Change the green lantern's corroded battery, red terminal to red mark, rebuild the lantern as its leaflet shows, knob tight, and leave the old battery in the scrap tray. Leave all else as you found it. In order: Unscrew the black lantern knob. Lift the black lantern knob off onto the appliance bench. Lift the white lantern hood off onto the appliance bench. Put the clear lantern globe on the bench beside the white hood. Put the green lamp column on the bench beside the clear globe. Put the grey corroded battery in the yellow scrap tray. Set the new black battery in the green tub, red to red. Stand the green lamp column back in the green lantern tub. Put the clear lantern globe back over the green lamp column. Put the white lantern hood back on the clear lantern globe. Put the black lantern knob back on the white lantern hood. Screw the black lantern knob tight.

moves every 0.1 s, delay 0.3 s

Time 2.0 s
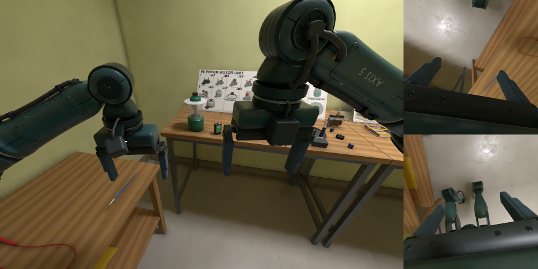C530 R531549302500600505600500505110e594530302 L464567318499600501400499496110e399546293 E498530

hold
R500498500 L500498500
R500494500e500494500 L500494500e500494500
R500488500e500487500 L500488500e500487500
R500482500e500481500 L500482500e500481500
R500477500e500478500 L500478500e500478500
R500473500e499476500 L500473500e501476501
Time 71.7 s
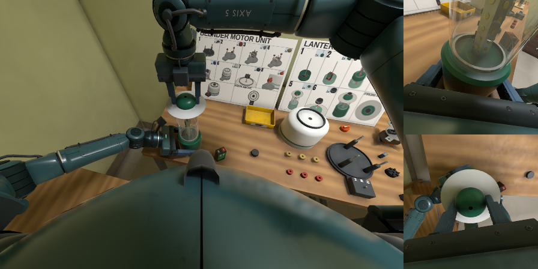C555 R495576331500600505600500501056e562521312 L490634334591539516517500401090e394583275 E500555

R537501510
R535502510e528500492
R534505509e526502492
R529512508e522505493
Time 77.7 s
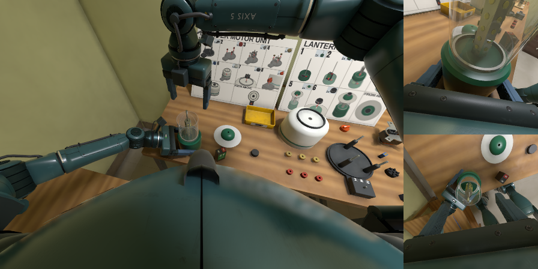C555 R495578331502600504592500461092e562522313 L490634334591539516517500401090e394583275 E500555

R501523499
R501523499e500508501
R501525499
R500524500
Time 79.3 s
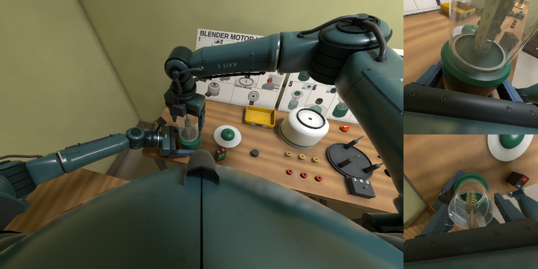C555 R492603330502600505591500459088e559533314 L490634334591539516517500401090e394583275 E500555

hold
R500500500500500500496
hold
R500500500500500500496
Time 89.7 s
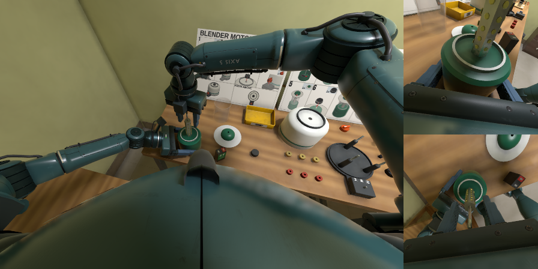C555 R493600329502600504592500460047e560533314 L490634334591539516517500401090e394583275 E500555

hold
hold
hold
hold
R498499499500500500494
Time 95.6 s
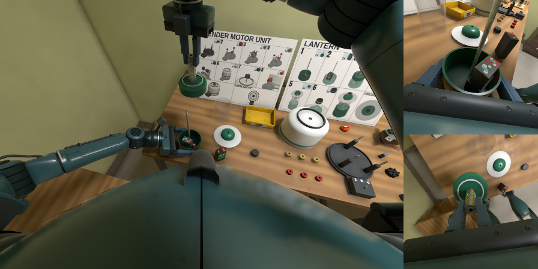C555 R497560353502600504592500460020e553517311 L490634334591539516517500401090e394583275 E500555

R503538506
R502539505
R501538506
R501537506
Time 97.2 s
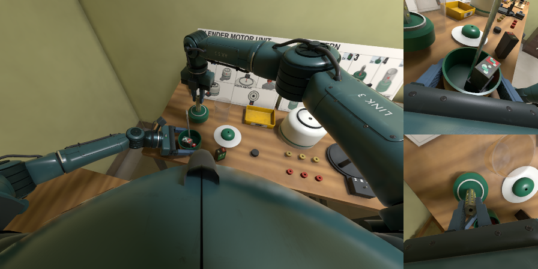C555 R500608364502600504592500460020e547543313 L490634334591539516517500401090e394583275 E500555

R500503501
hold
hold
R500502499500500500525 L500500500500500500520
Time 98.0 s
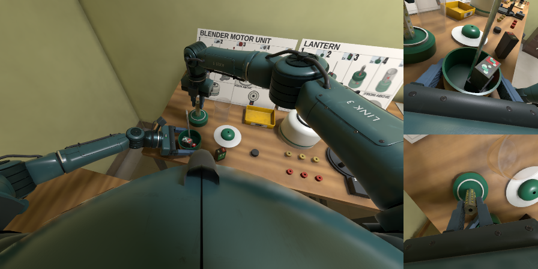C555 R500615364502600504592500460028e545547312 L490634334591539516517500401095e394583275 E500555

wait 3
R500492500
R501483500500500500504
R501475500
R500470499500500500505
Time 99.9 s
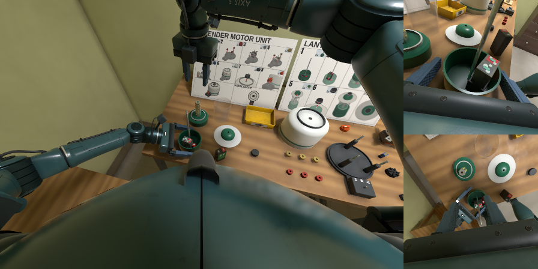C555 R500575352502600506592501460050e560522313 L490634334592538505506500400110e396583278 E500555

R492504464510500495500 L499500499500514500500
R491506465509500496500 L499500498500513500500
R491511469508500496500 L499500498500512500500
R491516474508500496500 L499500499500511500500
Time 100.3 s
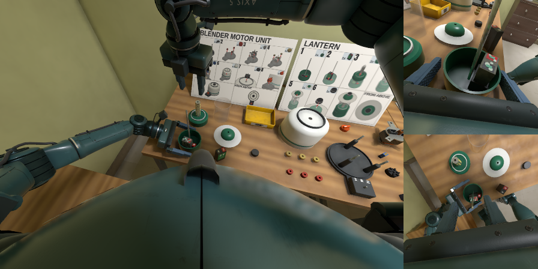C555 R496572334509598520591500459050e562515311 L490633334591538485484500401110e402582284 E500555

R491523481508500497500 L500500499500509500500
R491528487507500497500 L501499499500507500500
R490532491506500497500 L500499499500505501500
R489533493505500497500 L499500499500504501500
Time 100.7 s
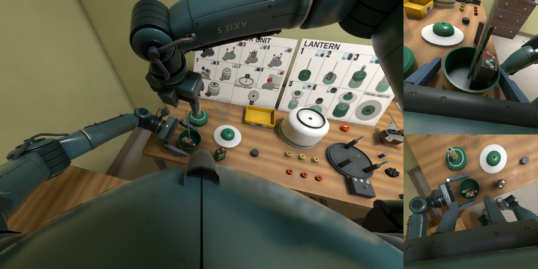C555 R493577321515593533591500459050e556512310 L490633333587538468466500406110e409582289 E500555

R491534494505500498500
R493534496505500498500
R496530500504500499500
R499526505 L500500500500500500460
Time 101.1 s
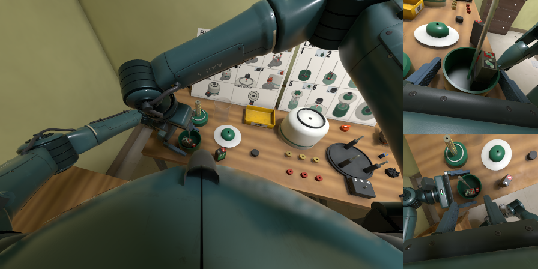C555 R488591316519589541591500459050e545517311 L490633333584539461458500409110e412581292 E500555

R502523509501500500500 L500500500500500500460
R504521510 L500500500500500500460
R504519509 L500500500500500500460
R504518508 L500500500500500500460
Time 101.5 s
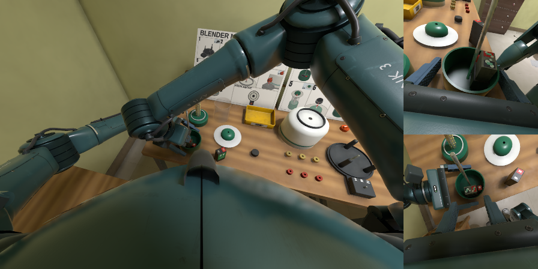C555 R486604316521586546591500459050e539524311 L490633333583539461457500410110e412581292 E500555

R503514506 L500500500500500500490
R503509504 L500500500500500500490
R501504502 L500500500500500500490
hold
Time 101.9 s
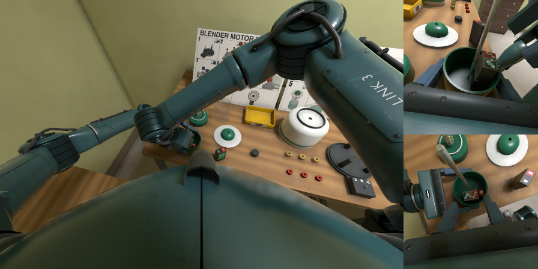C555 R488612319521586547591500459050e539529311 L490633333583539461457500410092e412581292 E500555

hold
hold
hold
hold
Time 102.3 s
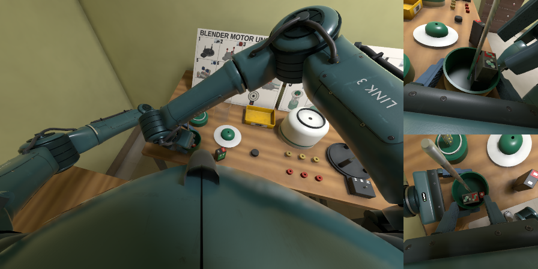C555 R488615321521586547591500459050e539531312 L490633333583539461457500409091e412581292 E500555

R501504500
R502508502
R501510504
R501511505
R501512506
R502512506500500500497
R501509504
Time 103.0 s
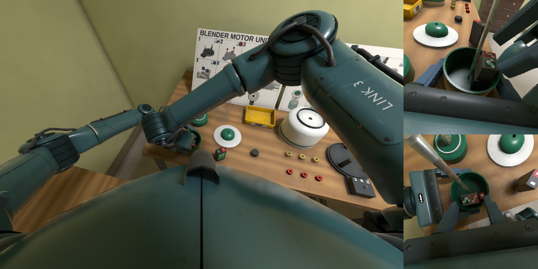C555 R489618322521586547591500459050e539532312 L490633333583539461457500409091e412581292 E500555

R501506502
hold
R500501500e502504500
hold
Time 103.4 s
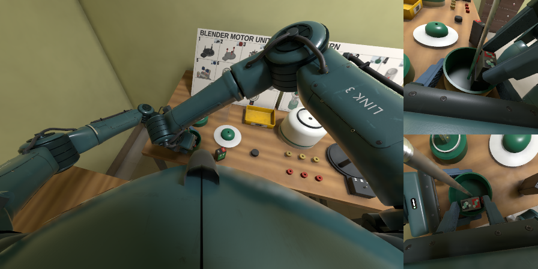C555 R490623324521586547591500459047e539536312 L490633333583539461457500409091e412581292 E500555

hold
hold
hold
R500500500500500500460
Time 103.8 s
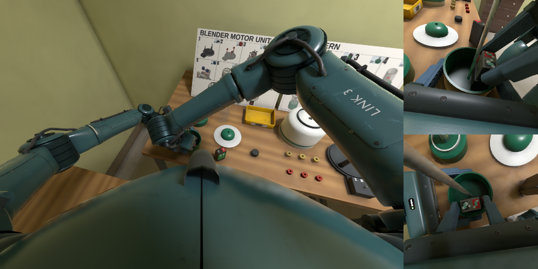C555 R490623324521586547591500459047e539537312 L490633333583539461457500409091e412581292 E500555

R500500500500500500460
R500500500500500500460
R500500500500500500465
hold
hold
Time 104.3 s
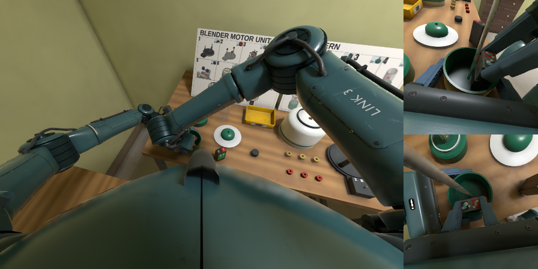C555 R490623324521586547591500459035e539537312 L490633333583539461457500409091e412581292 E500555

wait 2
R500498500
R500496500
R500493500
R500491499
R500490499
R500490500
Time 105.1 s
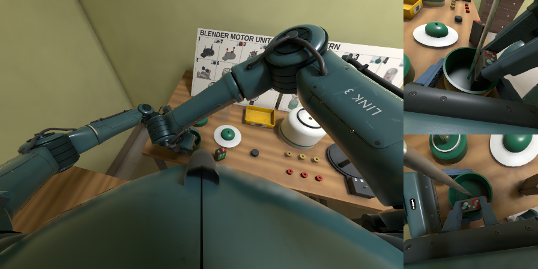C555 R490623324521586547591500459034e540536312 L490633333583539461457500409091e412581292 E500555

R499489500
R499489500
R500490500
R500491499
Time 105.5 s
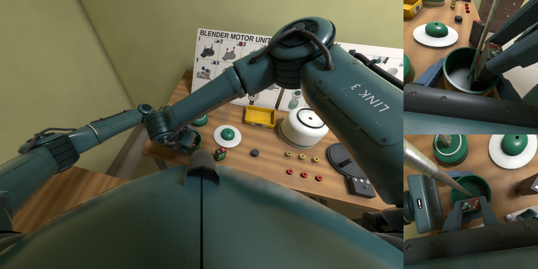C555 R490619324521586547591500459034e540534312 L490633333583539461457500409091e412581292 E500555

R501490499
R501490500
R500492501
R500495501
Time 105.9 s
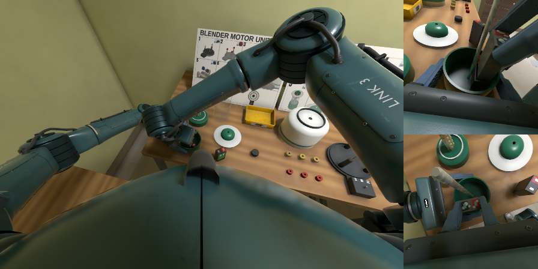C555 R490614324521586547591500459034e541531312 L490633333583539461457500409091e412581292 E500555

hold
hold
hold
R498495497
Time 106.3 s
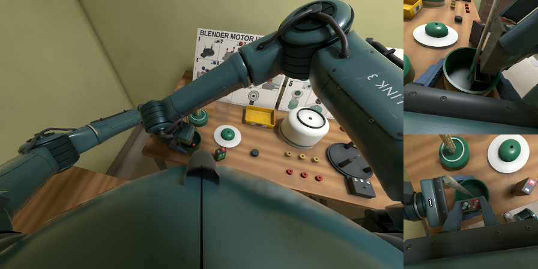C555 R490611324521586547591500459034e542529312 L490633333583539461457500409091e412581292 E500555

R497490495
R496485493
R497482491
R502482491
R509485493
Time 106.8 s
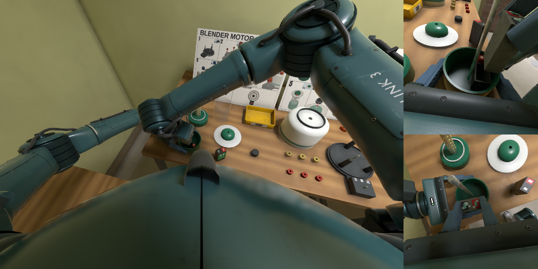C555 R489610323521586547591500459034e542528312 L490633333583539461457500409091e412581292 E500555

R520490496
R528494497
R534496496
R536495495
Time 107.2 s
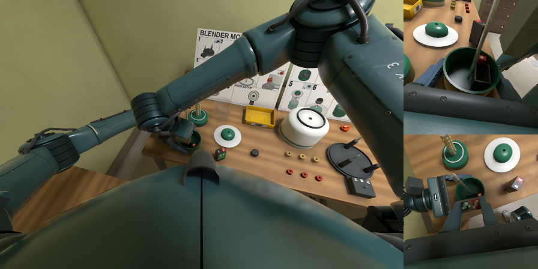C555 R489602320521586547591500459034e544523312 L490633333583539461457500409091e412581292 E500555

R536494498
R534494502
R534496506
R535497510500499499500
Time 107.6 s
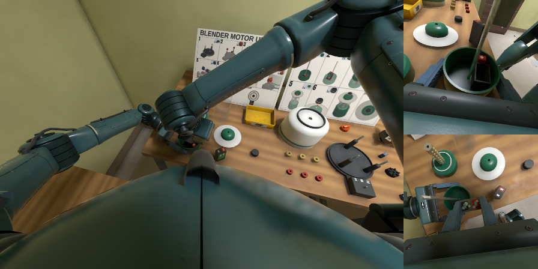C555 R504599318520586547591501459034e556519312 L490633333583539461457500409091e412581292 E500555

R536499516
R535500523500498500500
R534499528500497500500
R534498530500497500500
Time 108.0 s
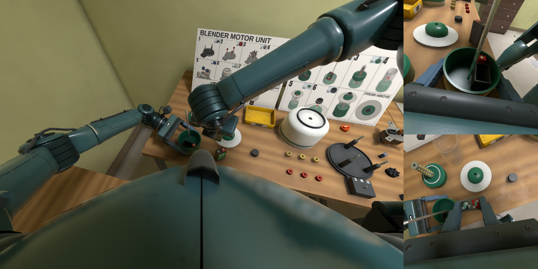C555 R519598320521586547591500460034e571516310 L490633333583539461457500409091e412581292 E500555

R534499529500498500500
R534500529500498500500e528499486
R534500528500497500500e525499486
R535501527501497500500e523501486
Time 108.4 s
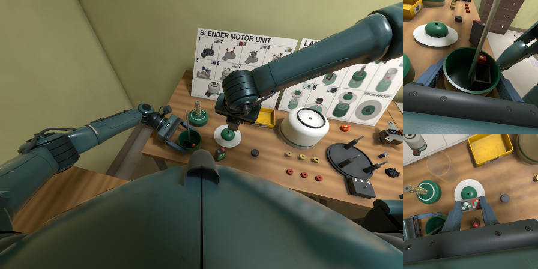C555 R532597330519586547593500463034e588516305 L490633333583539461458500409091e412581292 E500555

R534501526501497500500e521505487
R532500526e522514488
R531501527500498500500e519516490
R529502526500497499500
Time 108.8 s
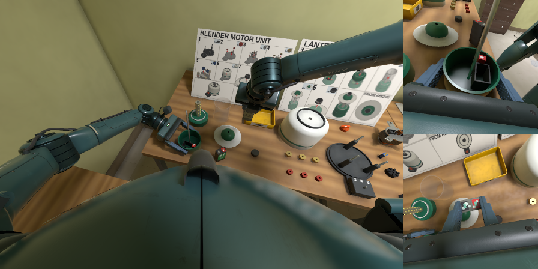C555 R547598342517586548594500466034e599516299 L490633333583539461457500409091e412581292 E500555

R523504523
R518508518500499500500
R512513511
R507517506
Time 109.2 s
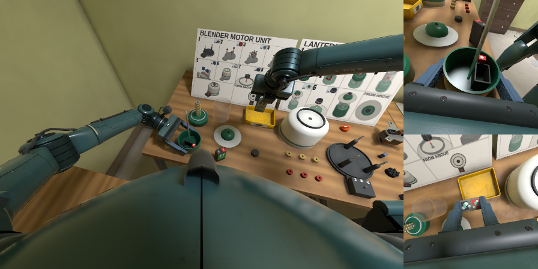C555 R563599355515586549596500470034e607521294 L490633333583539461457500409091e412581292 E500555

R504519503
R502519502
R501519502
R501519502e500517502
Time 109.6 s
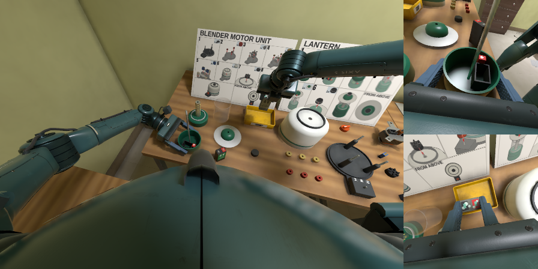C555 R568603361515586549596500471034e607524295 L490633333583539461457500409091e412581292 E500555

R501520502e501519501 Le499498502
R502519502e499514502
R501519502e497510503
R501519502e497511503
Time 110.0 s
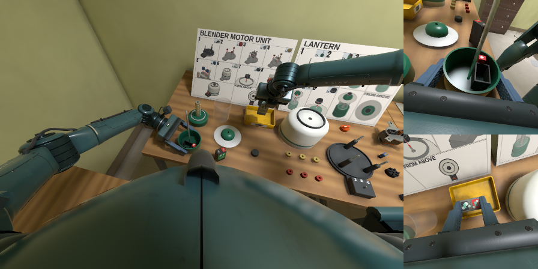C555 R569611362515586549596500471034e607530296 L490633333583539461457500409091e412581292 E500555

R502515502e497508503
R501509502e498502502
Re498501501
hold
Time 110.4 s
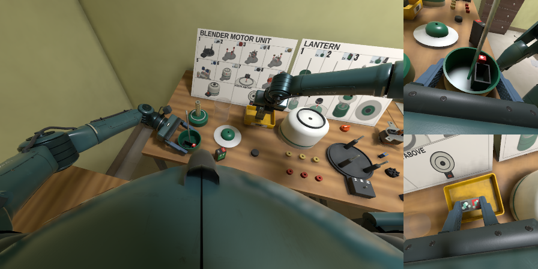C555 R570620363515586549596500471034e606536298 L490633333583539461458500409091e412580292 E500555

R501500500
hold
R500500500500499500500
hold
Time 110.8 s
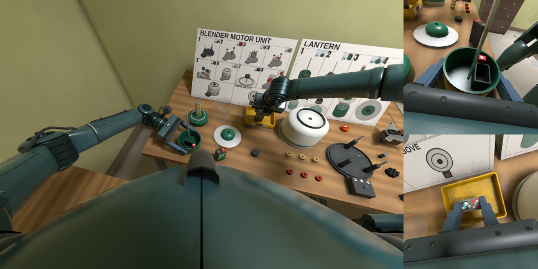C555 R570624364515586549596500471034e605537298 L490633333583539461458500409091e412580292 E500555

hold
R500502500
hold
R499502500
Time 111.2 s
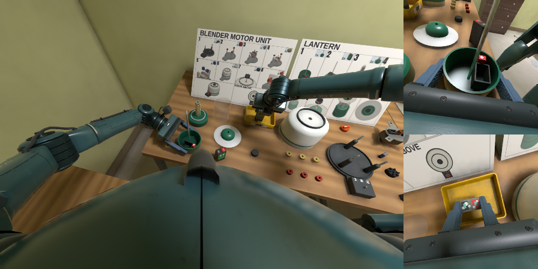C555 R571624364514586549596500472034e605537298 L490633333583539461458500409091e412580292 E500555

hold
hold
hold
R500503500500500500521
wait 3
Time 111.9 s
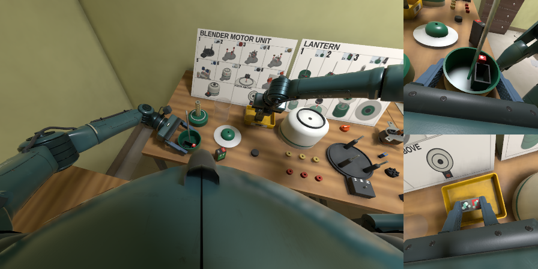C555 R570624364514586549596500472034e605537298 L490633333583539461457500409091e412580292 E500555

hold
hold
hold
hold
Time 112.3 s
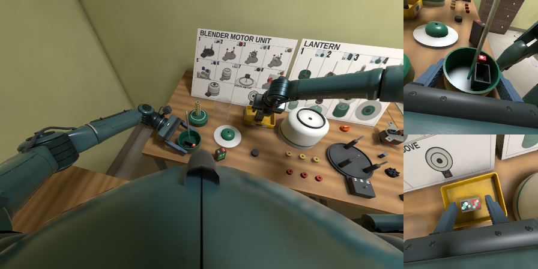C555 R570624364514586549596500472055e605537298 L490633333583539461457500410091e412580292 E500555

R500493497
R500486494
R498480491
R496477489
R495477486500499500500
R494480484500498500500
R489484480500496500500
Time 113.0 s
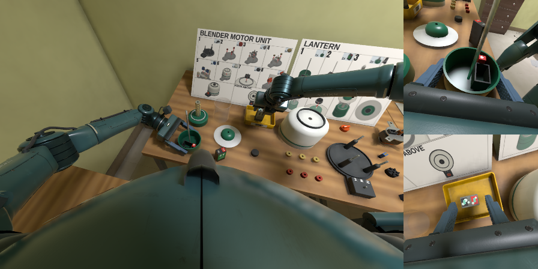C555 R570619361514586549596500472055e607534296 L490633333583539461457500410091e412580292 E500555

R483489475499493500500
R479493472499491500500
R476495471500490500500
R473495470500489500500e499495500
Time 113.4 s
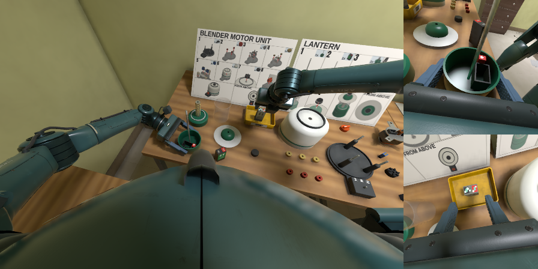C555 R567610354513586550597500476055e611530293 L490633333583539461457500410091e412580292 E500555

R472494469500489500500e497494502
R474494468500489500500e499495501
R475493469500489500500
R476495468499489500500
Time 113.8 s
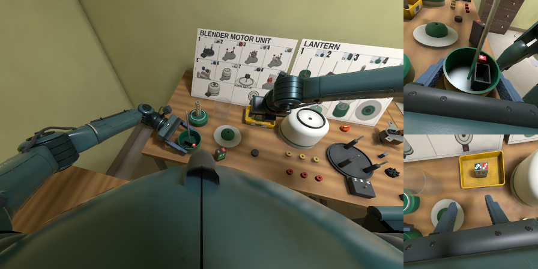C555 R557607342505586551600500490055e612528291 L490633333583539461457500410091e412580292 E500555

R474496468499489500500
R474497468500489500500
R474496470500489500500
R477497474500490500500
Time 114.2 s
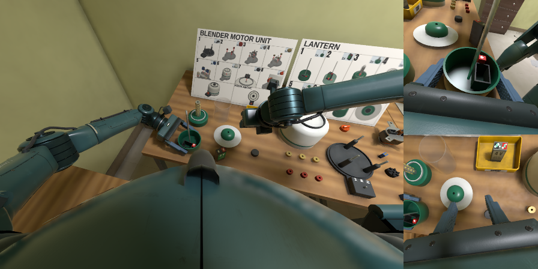C555 R548605331498586551600500505055e610527293 L490633333583539461457500409091e412580292 E500555

R480500479500491500500
R484507485500492500500
R486514492499493500497
R487518497499494501497e487509509
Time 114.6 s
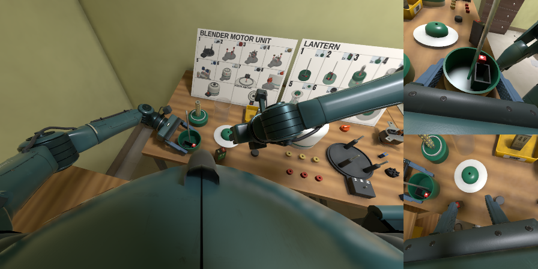C555 R536603317489586550597500523055e606527297 L490633333583539461458500409091e412580292 E500555

R488519500500495501500
R488519500500495500500
R489518499500495500500
R491514500500496500500
